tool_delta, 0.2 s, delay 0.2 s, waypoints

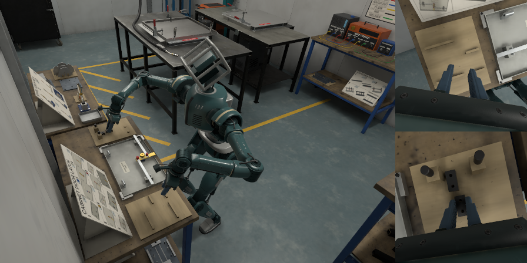R -500 1026 1292, -35 91 -21, -51 0 86, 19. L -97 917 748, -39 92 -1, -3 0 100, 30. Base. Camera 1055, 3 62 79, 100 -5 0

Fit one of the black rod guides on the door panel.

R512458459501499499481 B499500500
